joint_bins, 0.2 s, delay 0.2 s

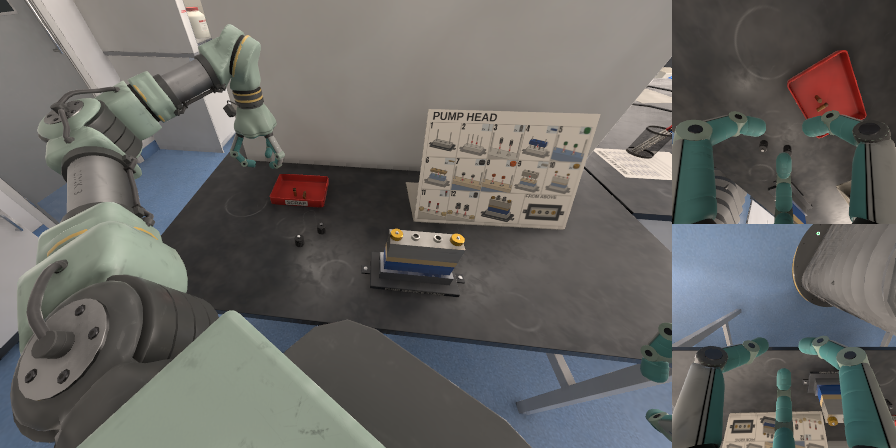R joints 94 45 -60 133 -121 145 126, 326 -203 1033, 0 0 -100, 0 100 0, 41, tips 0 -29 146, 24 14 146, -24 14 146. L joints 108 77 -94 90 -133 130 -3, 424 531 983, 1 0 -100, 86 50 1, 44, tips 0 30 133, 26 -15 133, -26 -15 133. Torso joints 296. Base. Head 37 46. Camera 89 50 1332, 56 42 -72, 60 -80 0

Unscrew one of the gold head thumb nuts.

128 128 128 128 128 128 128 73 128 128 128 128 128 128 128 128 128 135 130 126 130 122 138 121 79 128 128 128 128 128 128 128 128 128 128 128 128 128 128 128
